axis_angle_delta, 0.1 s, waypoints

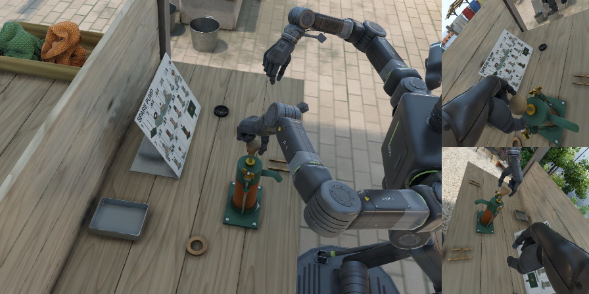R 448 -310 1103, 4 8 -100, 53 84 9, 10, tips 15 29 124, 15 64 126, 7 44 74, -9 40 66, -21 39 59. L 492 -1 1071, 0 1 -100, -73 68 0, 35, tips 15 -12 124, 15 -82 126, 7 -43 74, -10 -41 65, -22 -40 58. Base. Camera 492 947 2000, 7 -70 -71, -99 -16 6

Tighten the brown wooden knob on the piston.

right position: 0.0 0.0 0.0; rotation: -0.26 -0.78 0.57 0.3; gripper: 1.0; thumb: 0.0 0.0 0.0; index: -0.1 0.0 0.0; middle: 0.0 0.0 0.0; ring: 0.0 0.0 0.0; little: 0.0 0.0 0.0
left position: 0.1 -0.1 0.0; rotation: 0.00 0.00 1.00 46.6; gripper: 3.5; thumb: 0.0 0.0 0.0; index: 0.0 0.0 0.0; middle: 0.0 0.0 0.0; ring: 0.0 0.0 0.1; little: 0.0 0.0 0.1
base: 0.0 0.0 0.0
